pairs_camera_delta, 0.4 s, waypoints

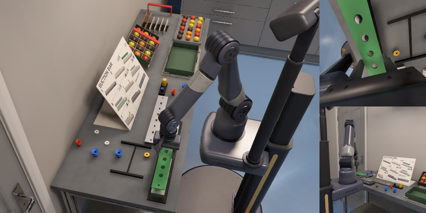R 26 209 1384, -5 71 70, -98 -17 11, 55. Base. Camera 1213, 5 -71 -71

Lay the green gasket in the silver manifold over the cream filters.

position x=+0 y=+9 z=+10 rotation rx=-0.3 ry=+0.1 rz=+0.6 grip=-10 | base forward=+0 left=+1 turn_left=+0.0
